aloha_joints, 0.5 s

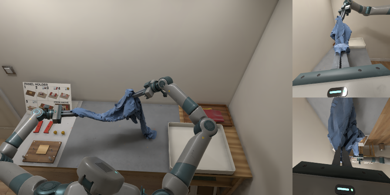R joints 99 36 -79 82 -63 62 -28, 735 -61 464, 22 73 -65, -96 29 0, 6. L joints 54 66 -51 88 -29 59 -78, 650 311 351, 27 -95 -17, -96 -27 0, 3. Torso joints 759. Base. Camera -176 -174 1349, 71 3 -70, 6 -100 2
[0.947, 1.146, -0.882, 1.531, -0.510, 1.036, -1.362, 0.02, 1.722, 0.626, -1.380, 1.427, -1.099, 1.082, -0.496, 0.05, 0.759, 0.000, 0.000, 0.000]

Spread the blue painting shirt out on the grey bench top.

[0.955, 1.201, -0.894, 1.473, -0.447, 1.123, -1.416, 0.01, 1.666, 0.516, -1.464, 1.406, -1.145, 1.016, -0.522, 0.00, 0.758, 0.000, 0.000, 0.000]
